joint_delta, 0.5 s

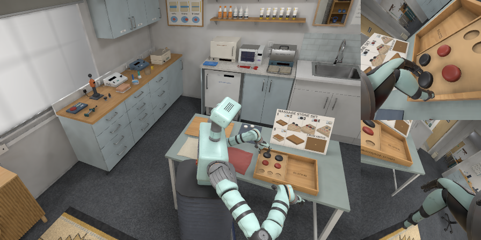R joints 44 74 -43 128 75 -75 66, 454 -214 188, 0 0 -100, 94 35 0, 81, tips 13 -10 103, 18 89 104, 3 90 105. L joints 6 23 3 124 49 -107 52, 433 318 90, 0 0 -100, -99 -14 0, 53, tips 13 -7 105, 18 -72 105, 3 -72 106. Torso joints 291. Base. Camera -28 -966 1296, -11 81 -57, 99 9 -6

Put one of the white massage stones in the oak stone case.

R500501500499500501499500t500500500i500500500 L434615648422630619349501t500500500i500500500m500500500 B500500500
